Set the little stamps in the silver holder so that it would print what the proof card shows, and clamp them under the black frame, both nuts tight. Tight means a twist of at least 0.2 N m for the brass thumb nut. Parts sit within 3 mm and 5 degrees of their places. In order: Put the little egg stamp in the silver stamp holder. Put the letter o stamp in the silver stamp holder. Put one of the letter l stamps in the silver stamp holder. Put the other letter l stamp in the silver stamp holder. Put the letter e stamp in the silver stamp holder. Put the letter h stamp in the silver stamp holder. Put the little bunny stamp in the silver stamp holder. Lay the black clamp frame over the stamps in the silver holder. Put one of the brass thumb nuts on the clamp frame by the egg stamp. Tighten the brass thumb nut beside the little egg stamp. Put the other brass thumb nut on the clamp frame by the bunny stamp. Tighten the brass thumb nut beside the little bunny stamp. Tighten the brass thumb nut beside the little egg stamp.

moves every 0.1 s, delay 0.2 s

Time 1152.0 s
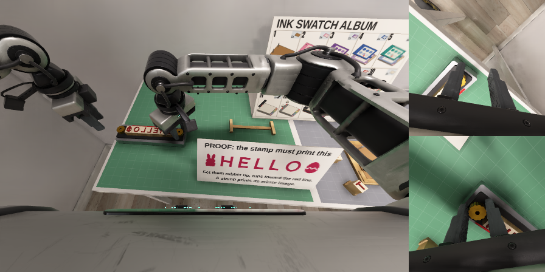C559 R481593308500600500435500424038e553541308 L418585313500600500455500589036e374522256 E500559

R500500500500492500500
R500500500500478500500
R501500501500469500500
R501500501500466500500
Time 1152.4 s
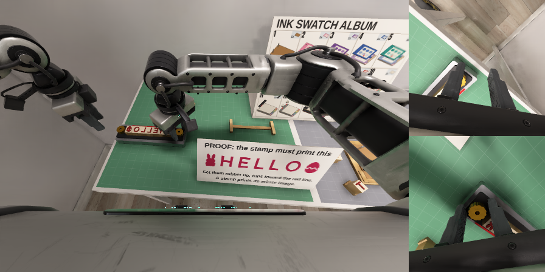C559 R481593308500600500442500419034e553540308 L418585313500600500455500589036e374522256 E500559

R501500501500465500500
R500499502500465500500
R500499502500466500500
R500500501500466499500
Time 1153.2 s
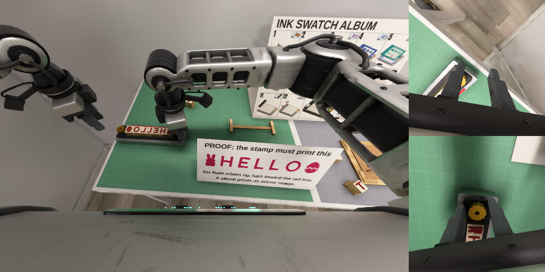C559 R481593309500600500540500408034e553536309 L418585313500600500455500589036e374522256 E500559

hold
hold
R500500500499500500496
hold
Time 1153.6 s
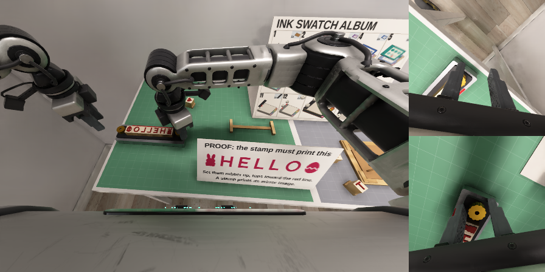C559 R481593309500600501556500417034e553536309 L418585313500600500455500589036e374522256 E500559

hold
hold
hold
R500500500501501500496
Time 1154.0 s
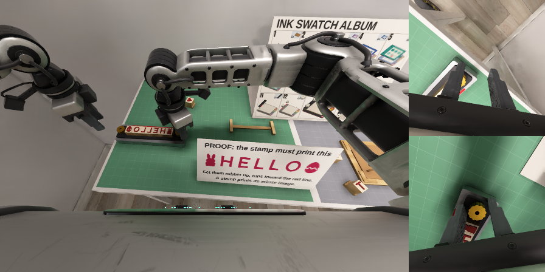C559 R481593309500600500556500417034e553536309 L418585313500600500455500589036e374522256 E500559

hold
R500500500500500500496
hold
R500500500500500500496
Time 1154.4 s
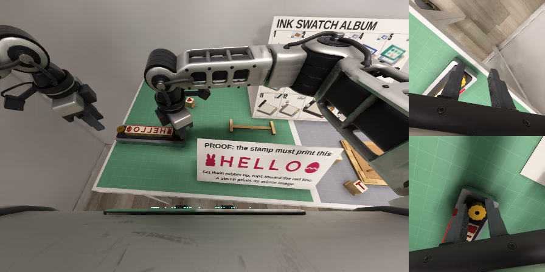C559 R481593309500600501555500417025e553536309 L418585313500600500455500589036e374522256 E500559

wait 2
R500500499500514500500
R500501499500528500500
R500501498500534500500
R500501498500535500500
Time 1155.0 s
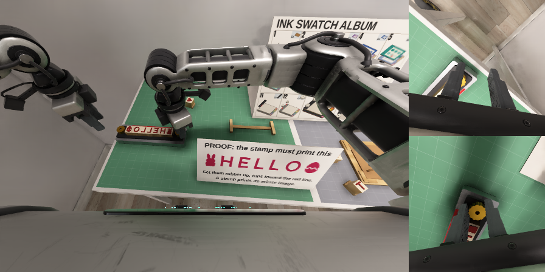C559 R481593309500600500543500410025e553536309 L418585313500600500455500589036e374522256 E500559

R500501498500535500500
R500501498500535500500
R500501498500535501500e501509498
R500501498500534501500
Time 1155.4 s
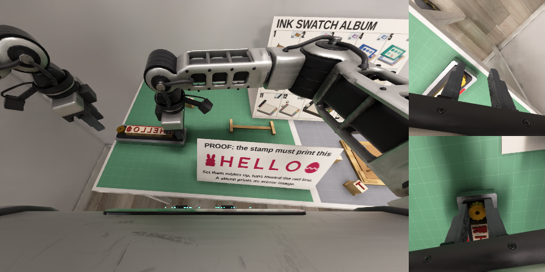C559 R481593309501600500493501400025e553538309 L418585313500600500455500589036e374522256 E500559

R500500498500534500500
R499500498499532500500
R499500498499521500500
hold
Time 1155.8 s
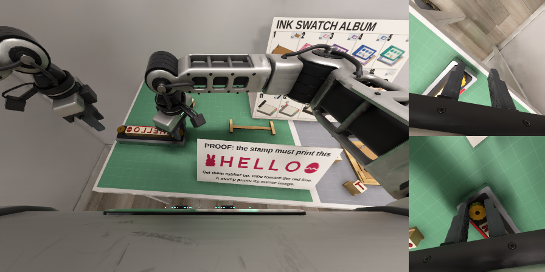C559 R481594308500600501445501416025e553541308 L418586313500600500455500589036e374522256 E500559

R500500499
hold
R500500499500499500515
R500500499500499500509
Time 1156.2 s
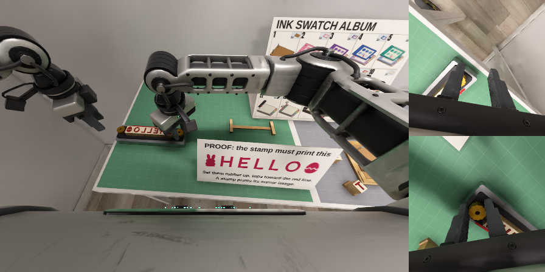C559 R481594308500600500435500424025e553541308 L418586313500600500455500589036e374522256 E500559

hold
hold
R500500500500498500500
R500500501500486500500
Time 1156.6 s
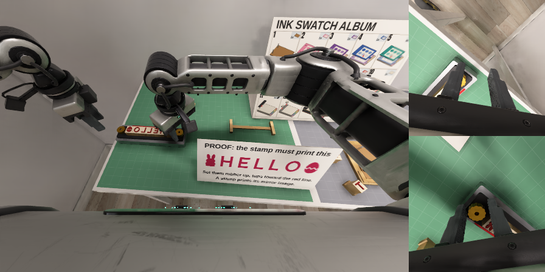C559 R481594308500600500435500424034e553541308 L418586313500600500455500589036e374522256 E500559

R500500501500473500500
R501500502500466500500
R501500502500465500500
R501500502500466500500
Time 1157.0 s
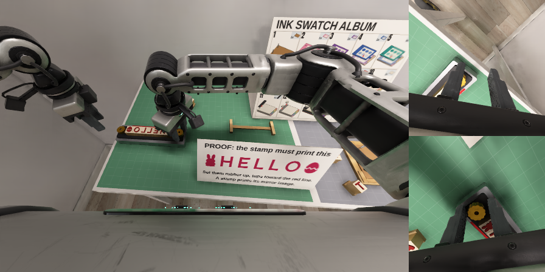C559 R481594308500600500464500407034e553540308 L418586313500600500455500589036e374522256 E500559

R500500502500466500500
R500500502500465500500
R499500501500465500500
R499500501500465500500
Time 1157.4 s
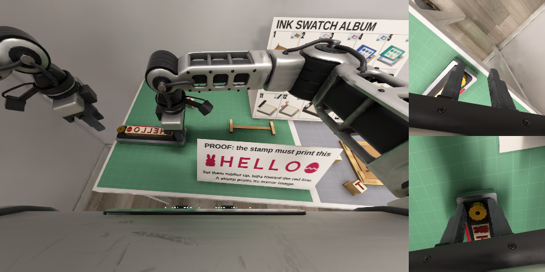C559 R481594309500600500515500401034e553538309 L418586313500600500455500589036e374522256 E500559

R500499501500468500500
R500499501500480500500
R500500500
hold
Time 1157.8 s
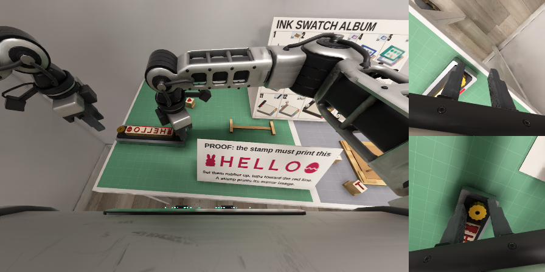C559 R481593309500600500555500416034e553536309 L418586313500600500455500589036e374522256 E500559

hold
R500500500500500500496
hold
R500500500500500500496
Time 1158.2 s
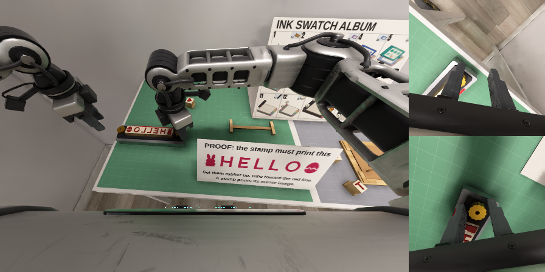C559 R481594309500600500555500417030e553536309 L418586313500600500455500589036e374522256 E500559

hold
R500500500500500500496
hold
R500500500500500500496
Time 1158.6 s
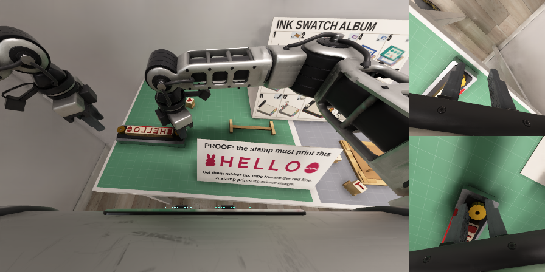C559 R481594309500600500555500417025e553536309 L418586313500600500455500589036e374522256 E500559

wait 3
R500500499500514500500
R501500499500529500500
R501500499500535500500
R500500499500535500500
R500500499500534500500
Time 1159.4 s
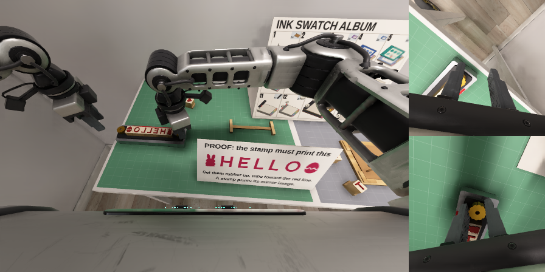C559 R481594309500600500531500405025e553537309 L418586313500600500455500589036e374522256 E500559

R500500499500534500500
R500500499500535500500
R500500499500535500500
R500500499500535500500e499509498
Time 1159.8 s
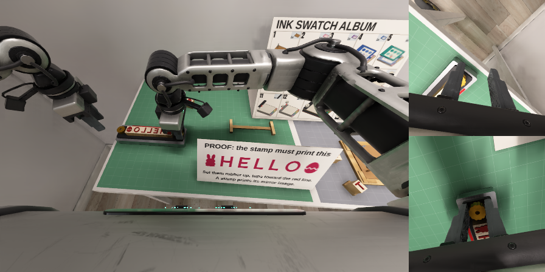C559 R481594309500600500480500402025e553539308 L418586313500600500455500589036e374522256 E500559

R500501499500532500500
R500501499500520500500
hold
hold
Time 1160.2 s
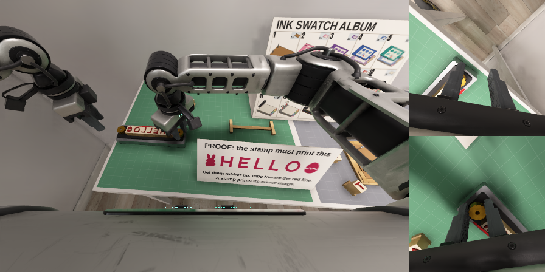C559 R481594308500600500437500422025e553541308 L418586313500600500455500589036e374522256 E500559

R500501500500500500500
R500501500500500500514
R500501500500500500510
R500500500
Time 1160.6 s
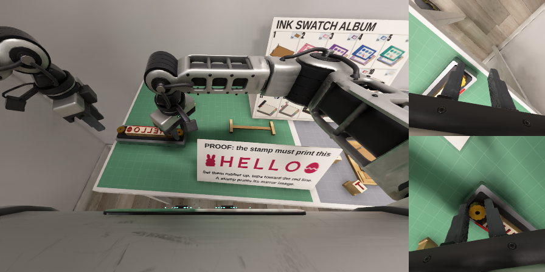C559 R481594308500600500435500424025e553542308 L418586313500600500455500589036e374522256 E500559

hold
R500499500500498500500
R501500500500486500500
R501500500500473500500
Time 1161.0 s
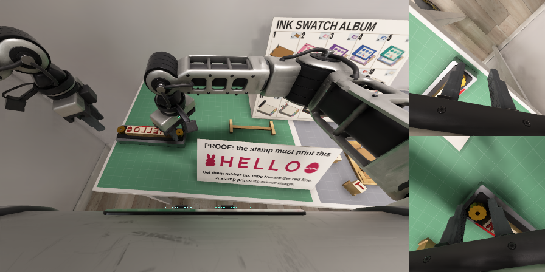C559 R481594308500600500436500424035e553541308 L418586313500600500455500589036e374522256 E500559

R501500501500466500500
R500500502500465500500
R500500502500466500500
R500500501500466500500
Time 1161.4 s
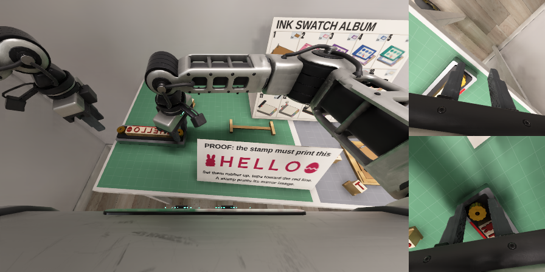C559 R481594308500600500470500405035e553539308 L418586313500600500455500589036e374522256 E500559

R500500501500465500500
R500500501500465500500
R499500501500466500500
R499500501500468500500
